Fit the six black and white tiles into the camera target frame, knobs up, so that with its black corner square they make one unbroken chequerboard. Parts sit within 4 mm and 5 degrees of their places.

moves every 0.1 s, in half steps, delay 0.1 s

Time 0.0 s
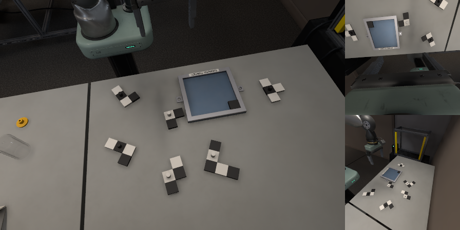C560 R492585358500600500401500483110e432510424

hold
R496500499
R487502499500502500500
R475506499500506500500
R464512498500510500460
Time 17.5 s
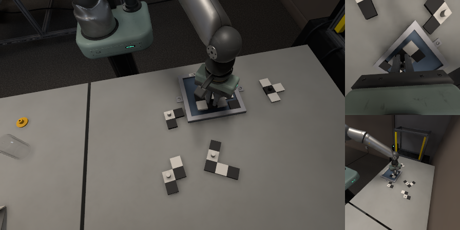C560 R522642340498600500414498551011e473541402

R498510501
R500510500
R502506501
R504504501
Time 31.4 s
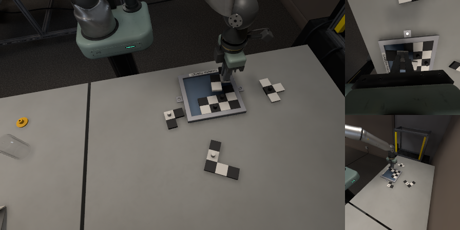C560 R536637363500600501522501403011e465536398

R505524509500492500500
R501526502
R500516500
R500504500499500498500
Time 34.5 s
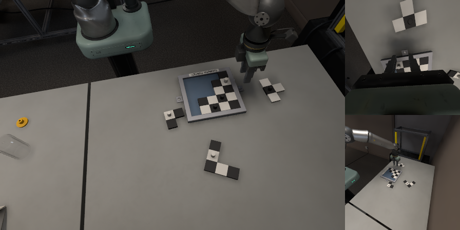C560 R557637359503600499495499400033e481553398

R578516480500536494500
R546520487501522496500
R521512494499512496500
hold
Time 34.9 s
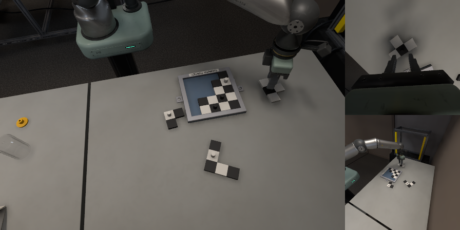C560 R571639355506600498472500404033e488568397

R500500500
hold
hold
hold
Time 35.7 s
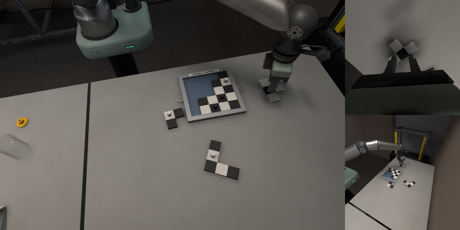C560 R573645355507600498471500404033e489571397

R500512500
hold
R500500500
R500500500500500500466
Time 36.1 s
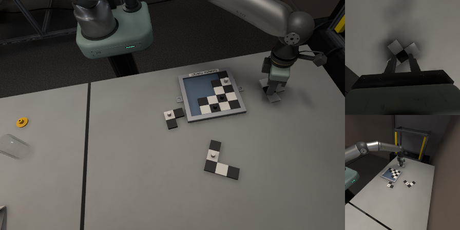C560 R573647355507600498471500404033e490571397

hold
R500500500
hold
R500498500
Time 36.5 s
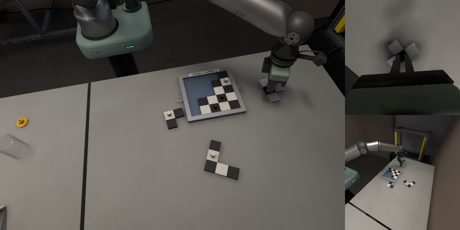C560 R573647355507600498471500404011e490571397

R500488500
R500474500
R500466500
R500466500
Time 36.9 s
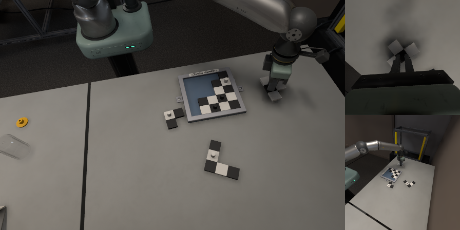C560 R573643355507600498471500404011e489570397

R500478500
R500492500
hold
hold
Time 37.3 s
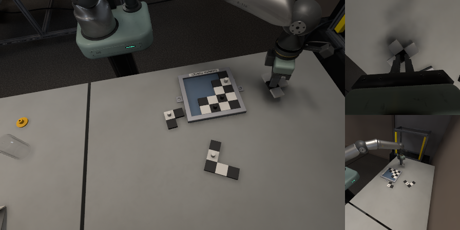C560 R573640355507600498471500404011e489569398

R492492502500506500500
R483484505500516500500
R465480510500530500500
R452486514500542500500
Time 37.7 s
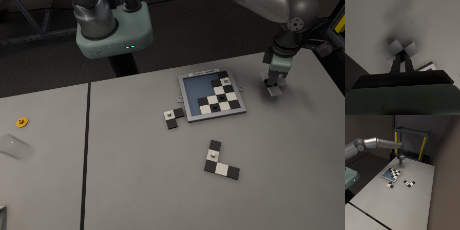C560 R568637356506600497459500409011e486561399

R440488517500552500500
R435492519501558502500
R431496520502560499500
R430498518502562499500
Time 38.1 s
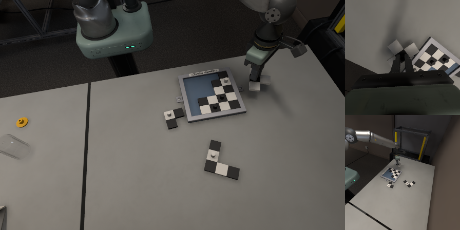C560 R554636360505600494424500435011e478544405

R428498518501562502500
R431498520501562502500
R431498520500562500500
R430500518500562500500
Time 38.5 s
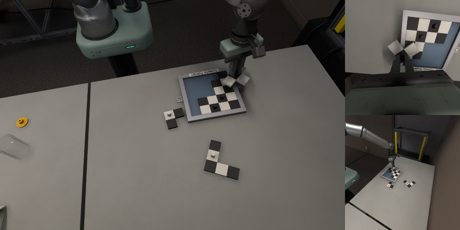C560 R539635364502600493402501478011e471534413

R430500518501562502500
R432500517501560502500
R442504516500552500500
R454508513500540500500
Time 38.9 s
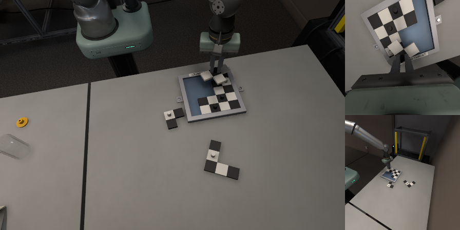C560 R524636369499600493403501523011e466527420

R467512507501526502500
R483516505500516500500
R492524502500508500500
R498526501
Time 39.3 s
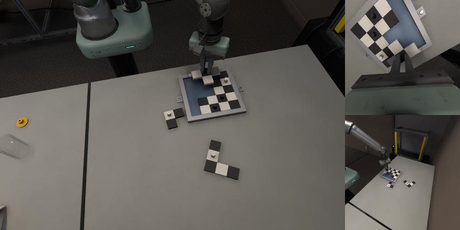C560 R519640370498600493407500537011e466527421

R500516500
hold
hold
hold
R502504499
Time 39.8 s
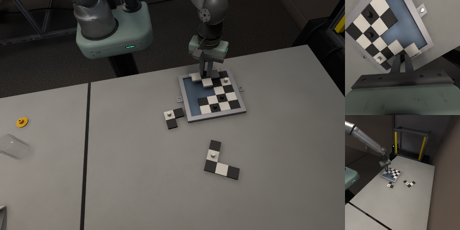C560 R519642370498600493407500537011e467527420

R502508499
R502512499
R500512500
R500510500
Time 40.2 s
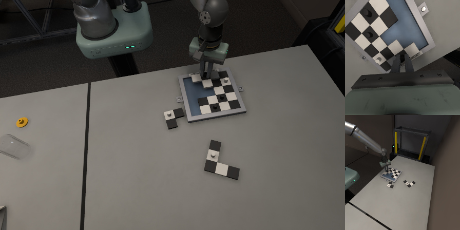C560 R519644370498600494407500537011e468528420

R501508502
R502506501
R505504503
hold
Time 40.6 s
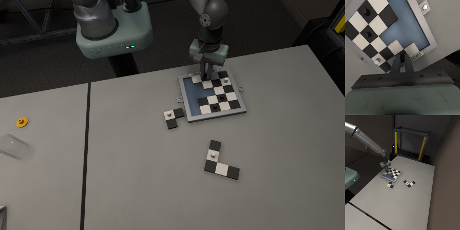C560 R520646370498600493407500537011e469529419

hold
hold
R500500500500500500514
hold
hold
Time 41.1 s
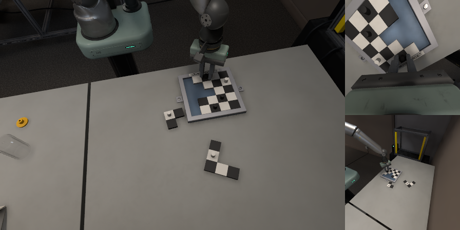C560 R520646370498600493407500537025e469529420

hold
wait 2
R500480500
R498462499
R491460490
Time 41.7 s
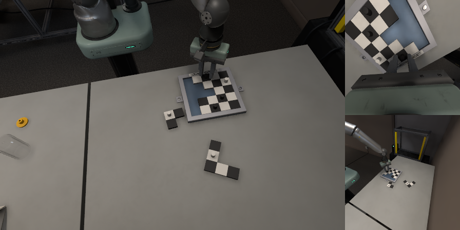C560 R520641370498600493407500537025e467527420

R481468478502504499508
R466476460503508497500
R451484443503510497500
R436492429504512499500e481496470
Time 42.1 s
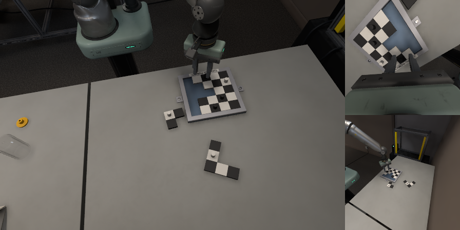C560 R512636362499600495409501541033e462525417

R427498419504514499500
R424502416504514499500
R427506417504514499500
R438510428504512499500
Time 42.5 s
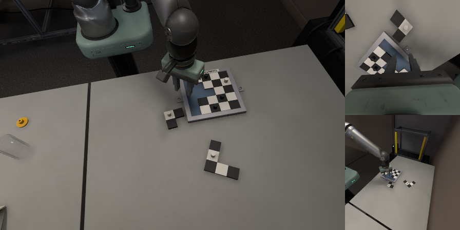C560 R496636343500600498414500551033e457526408

R451514443502508499500
R466518462502506499500
R481520478
R491514490500502500500
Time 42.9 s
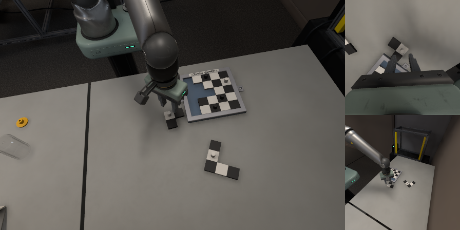C560 R488640334500600500417500555033e456528400

R497504497
hold
hold
R502516499
R502532499
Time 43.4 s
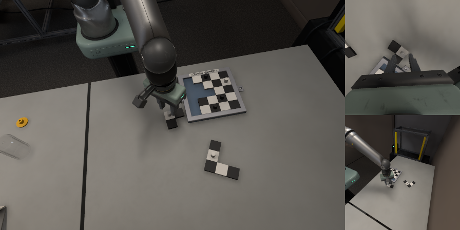C560 R487640334500600500417500556033e456529400

R502534499
R500524500
R500512500
hold
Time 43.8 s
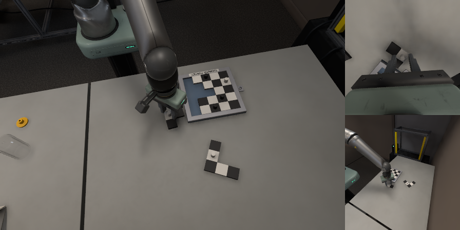C560 R487647334500600500417500556033e458532398

hold
R500500500500500500466
hold
hold
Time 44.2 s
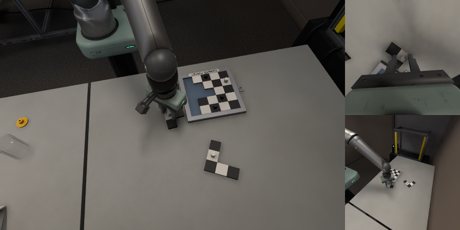C560 R487647334500600500417500556012e458532397

hold
R502492499
R502480499
R500470500
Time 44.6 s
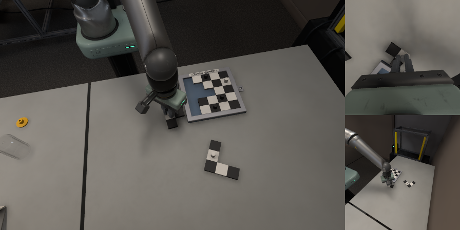C560 R488645333500600500417500556011e458531398

R498466501
R500472500
R500486500
hold
